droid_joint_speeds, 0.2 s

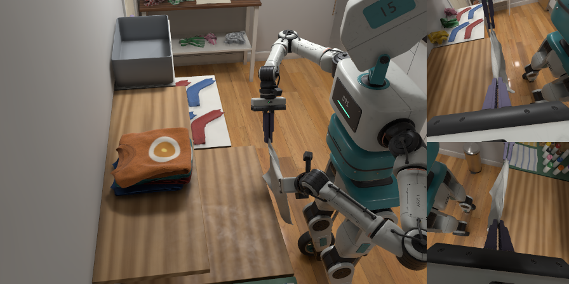R joints 80 67 -82 129 -82 64 -31, 356 -132 983, 4 50 -87, 100 0 5, 5. L joints 51 68 -55 128 100 -63 -41, 357 122 982, 4 -64 -76, -100 0 -6, 4. Torso joints 401. Base. Camera 751 1005 2006, -11 -74 -66, -99 15 0

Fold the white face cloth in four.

[0.05, -0.16, -0.21, -0.37, 0.10, -0.09, -0.25, 0.97, 0.02, -0.22, -0.06, -0.35, 0.02, -0.11, -0.15, 0.99, -0.002, 0.000, 0.000, 0.00]
